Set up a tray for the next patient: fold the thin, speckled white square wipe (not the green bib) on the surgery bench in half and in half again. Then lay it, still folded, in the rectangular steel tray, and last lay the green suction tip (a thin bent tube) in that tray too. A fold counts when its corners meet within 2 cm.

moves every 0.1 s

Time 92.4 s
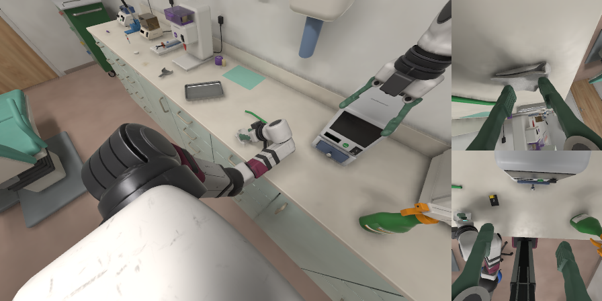C557 R588569316500600500553500415100e575532260 L521634359462575554419501442038e500606288

L501485503501491495500
L502493504501487491500
L503496505501486489500
L503497505501486488500
L503497505501486487500
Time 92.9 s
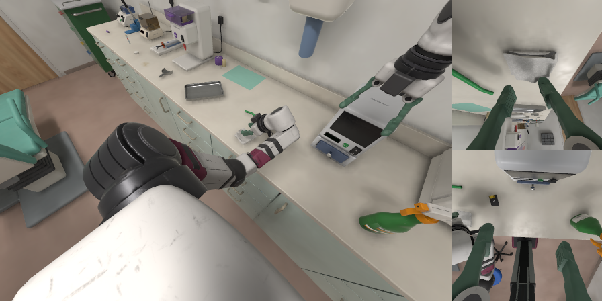C557 R588569316500600500553500415100e576532260 L522629361464581547435514425038e502603295

L502498504501487487500
L502498504501487488500
L502497504501487487497
L502498505500487487500
L502499504500487487500
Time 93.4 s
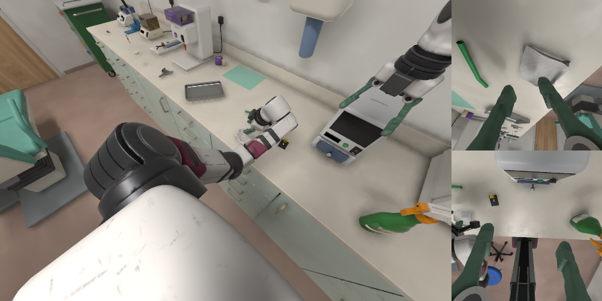C557 R588569316500600500553500415100e576532260 L524628363474588540462528412036e500602301

L502499503500487487500
L501500503499487487500
L501500503498487487500
L501500503497487488500
L500500502496486488500
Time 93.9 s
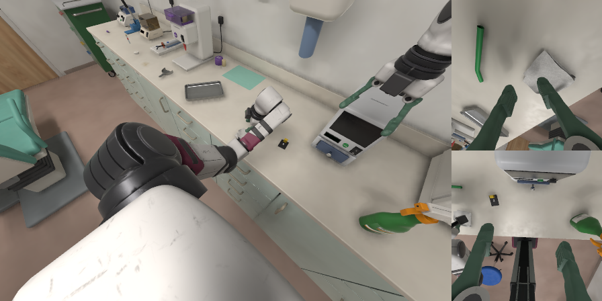C557 R588569316500600500553500415100e576532260 L525628365487594532493531405035e496601306

L500501502496486488500
L500502502495486489500
L500502501494486490500
L499502501493486492500
L498503500492486493500
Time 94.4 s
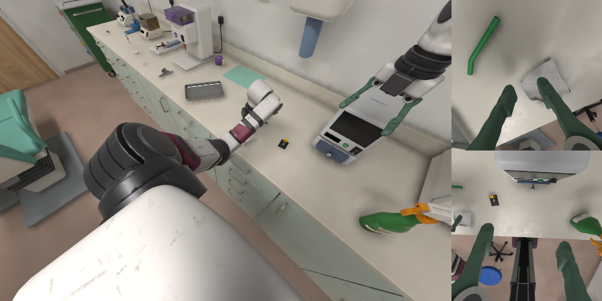C557 R588569316500600500553500415100e576532260 L524630366499598520525520405035e490600312

L498503500491485493500
L497504500491485494497
L497503500491485496500
L498503499491485497500
L498503499492488498500
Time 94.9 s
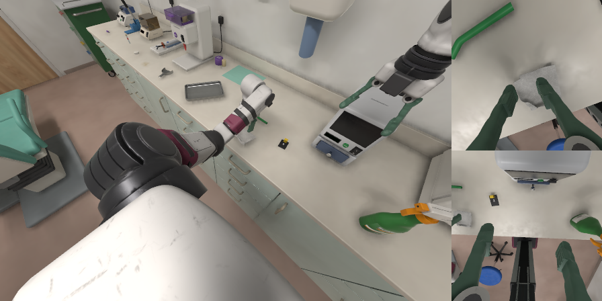C557 R588569316500600500553500415100e576532260 L523632366505600503553500415032e486597318

L499502500495493499500
L499500500498497500500
hold
hold
hold
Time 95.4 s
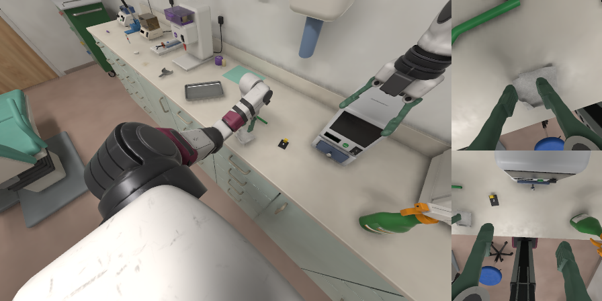C557 R588569316500600500553500415100e576532260 L523632366505600499559496419032e485596320

L500507500
L500514500
L499515500
L499513500
L500510499
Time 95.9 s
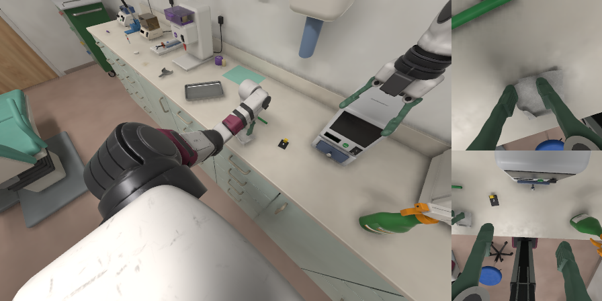C557 R588569316500600500553500415100e576532260 L522639366505600499559496419032e485597318

L500508499
hold
L500502499
hold
L500502500
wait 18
